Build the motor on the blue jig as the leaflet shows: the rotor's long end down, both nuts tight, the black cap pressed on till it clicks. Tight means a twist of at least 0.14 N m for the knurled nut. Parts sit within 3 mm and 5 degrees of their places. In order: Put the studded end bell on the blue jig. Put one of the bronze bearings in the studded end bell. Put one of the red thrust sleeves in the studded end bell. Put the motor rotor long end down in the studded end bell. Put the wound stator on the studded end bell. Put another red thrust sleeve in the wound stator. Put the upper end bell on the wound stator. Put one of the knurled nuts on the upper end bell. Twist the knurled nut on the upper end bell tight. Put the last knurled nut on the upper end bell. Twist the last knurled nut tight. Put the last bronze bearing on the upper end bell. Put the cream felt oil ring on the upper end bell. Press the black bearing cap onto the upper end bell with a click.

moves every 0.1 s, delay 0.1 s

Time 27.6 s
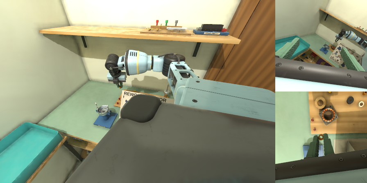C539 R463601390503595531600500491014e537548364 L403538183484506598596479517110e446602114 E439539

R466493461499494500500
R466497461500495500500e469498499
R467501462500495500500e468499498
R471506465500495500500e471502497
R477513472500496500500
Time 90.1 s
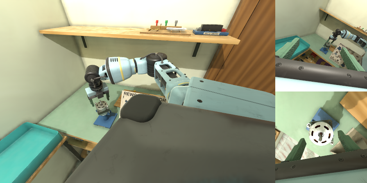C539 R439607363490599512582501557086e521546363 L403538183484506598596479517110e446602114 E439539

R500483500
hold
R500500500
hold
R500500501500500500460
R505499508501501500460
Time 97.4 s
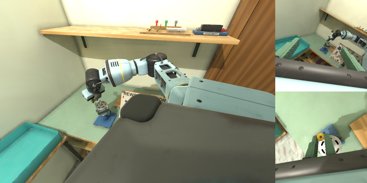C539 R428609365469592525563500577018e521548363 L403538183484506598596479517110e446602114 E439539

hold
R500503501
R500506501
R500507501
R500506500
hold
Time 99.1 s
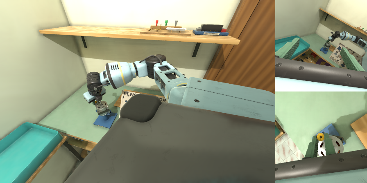C539 R428614365470592525563500578018e520550363 L403538183484506598596479517110e446602114 E439539

hold
hold
hold
R500502500
R500503500
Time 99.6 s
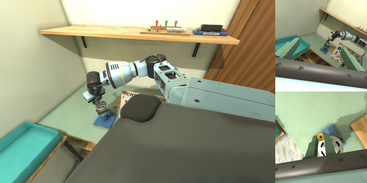C539 R428613366469592525563500577018e520549363 L403538183484506598596479517110e446602114 E439539

R500505500
hold
R500502500
R500502500
R500503500
hold
R500504500
hold
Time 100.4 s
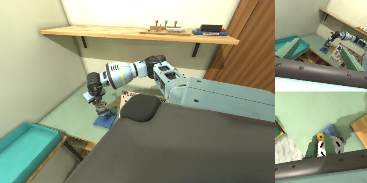C539 R428614366469592526563500577018e520550363 L403538183484506598596479517110e446602114 E439539

hold
R500504501
R500504500
R501504499
R500504499
hold
R499505500
R499504499
R499504500
R499504501
hold
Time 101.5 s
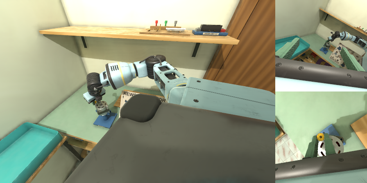C539 R428614366469592526563500577018e520550363 L403538183484506598596479517110e446602114 E439539

hold
R500504502
R501504502
hold
R501505501
R502505501
hold
R503505500
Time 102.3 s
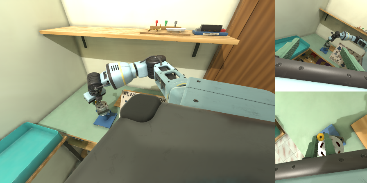C539 R428614366468591526563500578018e521550363 L403538183484506598596479517110e446602114 E439539

R502505499
hold
R502505498
R502505497
R501505497
R500505497
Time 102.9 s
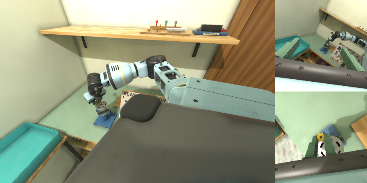C539 R428614365468591526563500577018e521550363 L403538183484506598596479517110e446602114 E439539

hold
R499505497
R498504498
hold
R498505499
R497504500
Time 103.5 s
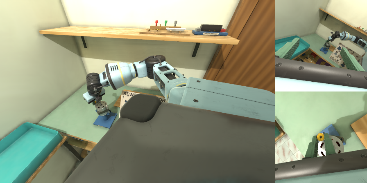C539 R428614365469591526564499577018e520550363 L403538183484506598596479517110e445602114 E439539

R498504501
R498504502
R498504503
R499504504
R500504503
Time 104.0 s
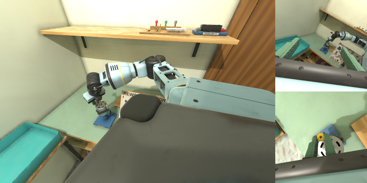C539 R428614366469592525563500577018e520550363 L403538183484506598596479517110e445602115 E439539

R500504503
R501504504
R502504503
R503505503
R504505503
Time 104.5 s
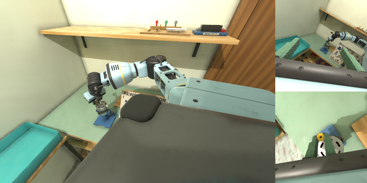C539 R428614366468591525563500578018e521550363 L403538183484506598596479517110e446602115 E439539

R505505503
R505505502
R506505502
hold
R507505502
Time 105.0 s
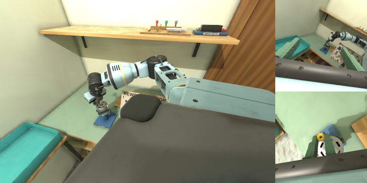C539 R429614366468591525562501578018e522550363 L403538183484506598596479517110e446602114 E439539

R506505501
R505506500
hold
R504506499
R504505498
R503505497
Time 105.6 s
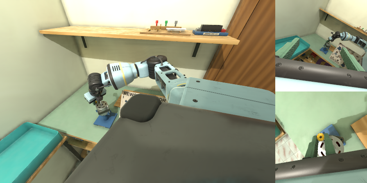C539 R429614365468591526563500578018e522550363 L403538183484506598596479517110e446602114 E439539

R502506498
R501505498
R500505497
R498505497
R497505498
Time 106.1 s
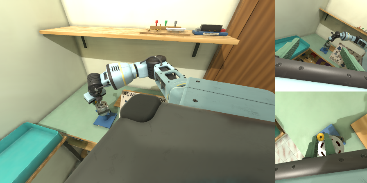C539 R428614365468591526563500577018e520550363 L403538183484506598596479517110e446602114 E439539

R496504498
R495504499
R495504500
R495504501
R496504502
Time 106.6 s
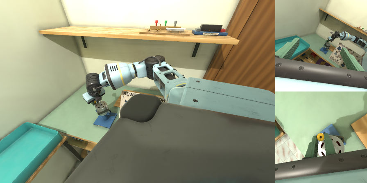C539 R427614365470592526564499577018e519550363 L403538183484506598596479517110e445602114 E439539

hold
R497503503
R498504504
R499504504
hold
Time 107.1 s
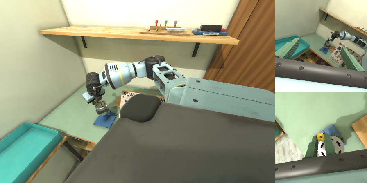C539 R427614366469592525563500577018e519551363 L403538183484506598596479517110e445602115 E439539

R500503504
R501504504
R502504503
R502504502
R503504502
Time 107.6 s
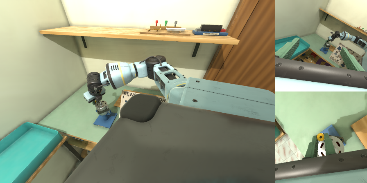C539 R428614366468591525563500578018e521551363 L403538183484506598596479517110e446602114 E439539

R504504503
R505505503
R506505502
hold
R506505503
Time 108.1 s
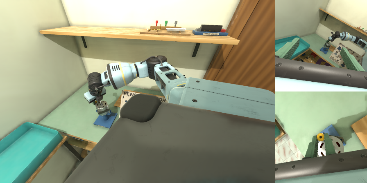C539 R428614366468591525563501578018e522551363 L403538183484506598596479517110e446602115 E439539

hold
R507506502
R507506501
R505505502
R504506503
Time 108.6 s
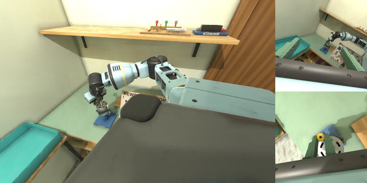C539 R429614366467591525563501578018e522551363 L403538183484506598596479517110e446602114 E439539

R503506503499500498500
R502505503499499498500
hold
R502506502500499499500
R502505501
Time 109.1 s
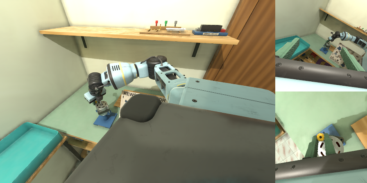C539 R428614366468591524561501579018e522551363 L403538183484506598596479517110e446602115 E439539

hold
R501505500
R500505499
R499505499
R498505500
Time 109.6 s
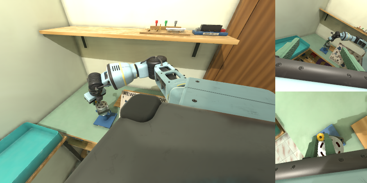C539 R428614365468591525561500579018e521551363 L403538183484506598596479517110e445602114 E439539

hold
R497504499
hold
R498504500499501500500
R499504501499502499500
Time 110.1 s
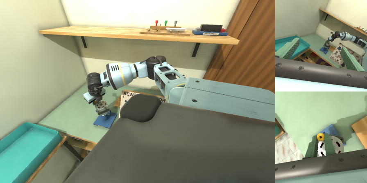C539 R428614365468591525562500579018e520551363 L403538183484506598596479517110e446602114 E439539

hold
R499505500500498500500
R499505501500496500500
R500504502
R500504502499502500500
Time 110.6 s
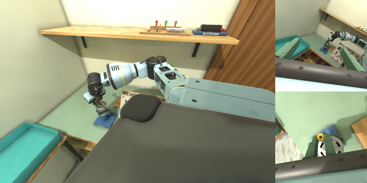C539 R428614366468592524560500580018e521551363 L403538183484506598596479517110e445602114 E439539

R500505501500504500500
hold
R500505502500498499500
R500505502499496499500
R501505501
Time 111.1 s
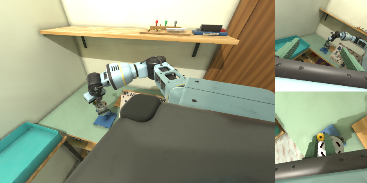C539 R428614366467592524560500580018e521551363 L403538183484506598596479517110e446602115 E439539

R500505501500502499500
R500505502500504499500
hold
R500505502500499499500
R500504502500497500500
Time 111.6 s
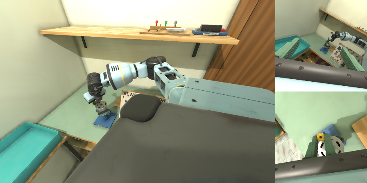C539 R428614366468592525561500579018e521551363 L403538183484506598596479517110e446602115 E439539

R500505502
R499505503500501499500
R500505503500503499500
R501505504500503499500
R500505504500501500500
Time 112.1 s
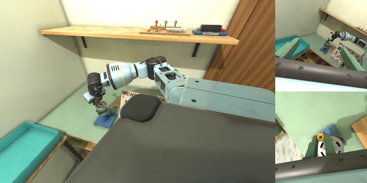C539 R428614366468592525562500579018e521551363 L403538183484506598596479517110e446602115 E439539

R501505503500498500500
R502504503500497499500
R502505503500500499500
R502505503500503499500
R503505502500504499500
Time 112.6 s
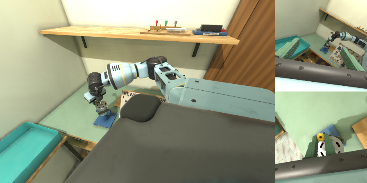C539 R428614366468591524561500579018e521551363 L403538183484506598596479517110e446602115 E439539

R503505502500502499500
R503505502499498499500
R503505501499497499500
R502505501
R502505501500502498500
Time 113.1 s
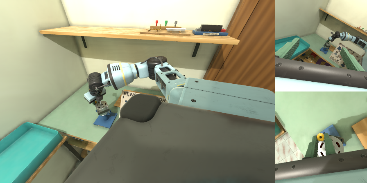C539 R428614366467591524560501580018e522551363 L403538183484506598596479517110e446602114 E439539

R502505501500504499500
hold
R501505501499499499500
R500505501499497498500
R500505502
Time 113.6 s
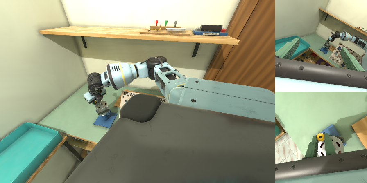C539 R428614366467591524560501580018e521552363 L403538183484506598596479517110e445602115 E439539

R501505503500501499500
R501505503500503499500
R500504503500503499500
R500504504500500499500
R501505504500497500500
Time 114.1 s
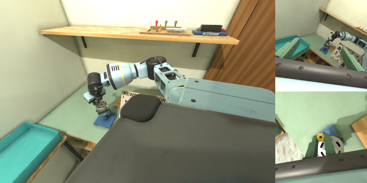C539 R428614366468592524561501579018e521552363 L403538183484506598596479517110e446602115 E439539

R502504504
R502504504501501499500
R503505504500504499500
R503505503500504499500
R504505503500501499500
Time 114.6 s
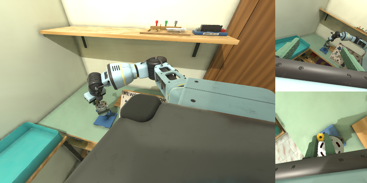C539 R428614366468591525562501578018e521552363 L403538183484506598596479517110e446602115 E439539

R504504502500498499500
R504505501500497498500
R504505501500500498500
R505505500500503499500
R505505499500504499500
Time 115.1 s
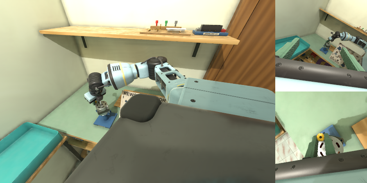C539 R428614366467591525561501579018e522552363 L403538183484506598596479517110e446602114 E439539

R503505499499502498500
R502505498499499498500
R501505498499497498500
R500505498
R499505497499501499500
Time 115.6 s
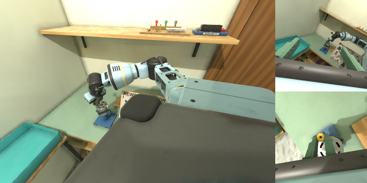C539 R428614365467591524560500580018e522552363 L403538183484506598596479517110e446602114 E439539

R498505498499503499500
R497504498
R496504498499499499500
R496504499499496500500
R496504501
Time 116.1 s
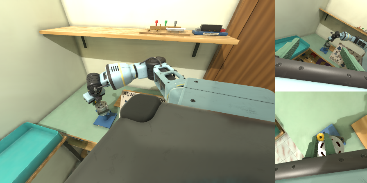C539 R427614365469592525561499579018e520552363 L403538183484506598596479517110e445602114 E439539

R497504501499500500500
R497504502500503500500
R497504502500503500500
hold
hold
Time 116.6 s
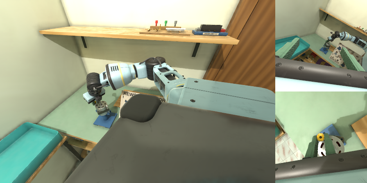C539 R427614366469592525563500578018e520552363 L403538183484506598596479517110e445602115 E439539

R498502501500499500515
R498502502500498500511
R498502502
hold
hold
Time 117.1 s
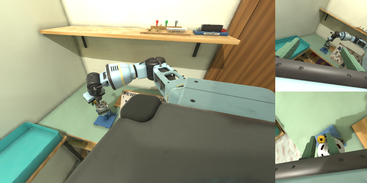C539 R427615366469592524561500579029e520552363 L403538183484506598596479517110e446602114 E439539

hold
hold
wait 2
R500500500498483497500
R500500500497467494500e503494501
R500500501497461493500
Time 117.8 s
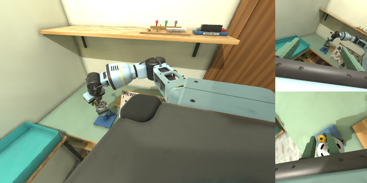C539 R427615366468593518547500588029e521551363 L403538183484506598596479517110e446602114 E439539

R499500501498460492500
R499500500499458491500
R499499499500456491500
R500499500502456491500
R500500500504456491500
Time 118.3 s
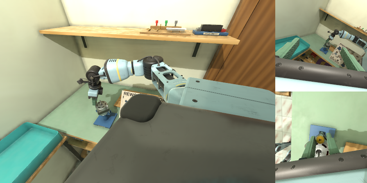C539 R427614366479598494473500596029e513551362 L403538183484506598596479517110e446602114 E439539

R500500500505456492500e478495494
R499499500506457493500
R500499500508457494500
R500500500508456496500
R500500500506456498500
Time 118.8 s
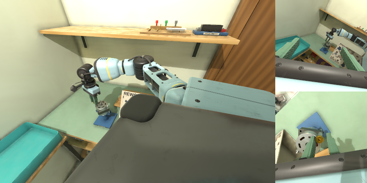C539 R427614366498600496412500547029e504549359 L403538183484506598596479517110e446602114 E439539

R500500500503457499500
R500501500501457500500
R500501501500457500500
R500500501500457500500
R500500500500457500500e499497500
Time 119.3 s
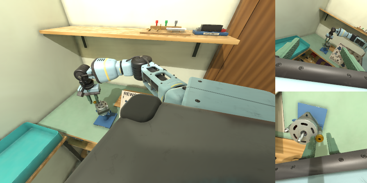C539 R427614366500600500405500468029e503549359 L403538183484506598596479517110e446602114 E439539

R500500500500457500500
R500500500501457500500
R500500500501457500500
R500501500500456500500
R500500500500460500500
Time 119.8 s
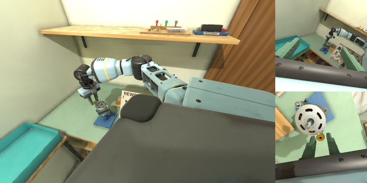C539 R427614366499600500457500410029e503549359 L403538183484506598596479517110e446602114 E439539

R500500500500475500500
R500500500500491500500
hold
hold
R501500500500523500480
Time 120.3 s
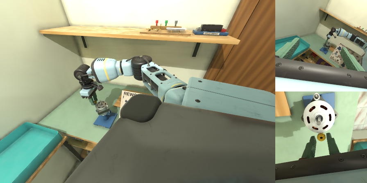C539 R427614366499600500487500401029e503549359 L403538183484506598596479517110e446602114 E439539

R502500501500546500500
R502500502500556500500
R502500502500557500500
R503500501500557500500
R503500500500556500500e502497501
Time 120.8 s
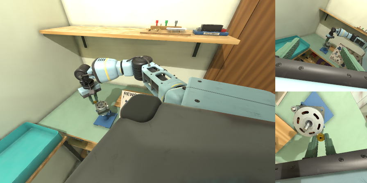C539 R428614366499600500416500445018e504550359 L403538183484506598596479517110e446602114 E439539

R503500499500556500500
R503500499500556500500
R503500498500556500500
R502500498500556500500
R502500497500556500500
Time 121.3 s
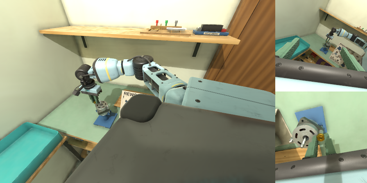C539 R429614366500600501411500545018e505549359 L403538183484506598596479517110e446602114 E439539

R501500497500556500500e501498500
R501500497500556500500
R500500497500556500500
R499500497500556500500
R499500497500556500500
